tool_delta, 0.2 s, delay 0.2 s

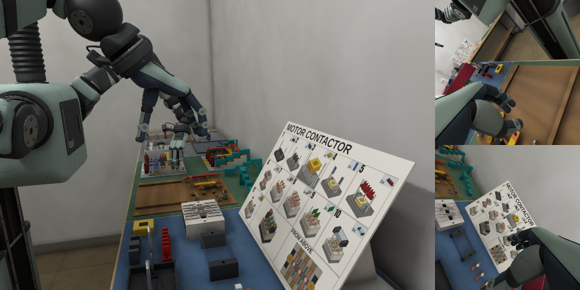R -81 91 479, -1 100 0, 89 1 46, 81, tips 13 -10 103, 18 89 104, 3 90 105, -11 90 102. L -161 311 1018, -1 100 -5, 15 5 99, 20, tips 12 -23 105, 20 -56 105, 5 -56 106, -8 -34 56. Base. Camera 394, -1 23 97, 100 4 0

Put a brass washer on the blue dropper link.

R500500500500500500500 L438435517499500514500t500501500m500500500r500500500 B500500500
